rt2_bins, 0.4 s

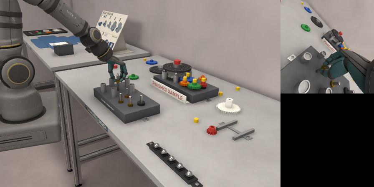R 422 120 92, 0 0 -100, 99 17 0, 12, tips 13 27 104, 18 52 105, 4 52 105. Base. Camera 205 -860 457, 28 87 -40, 95 -31 0

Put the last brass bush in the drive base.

0 129 127 120 128 128 128 255 129 127 129 128 129 128 128 128 128 128 128 128
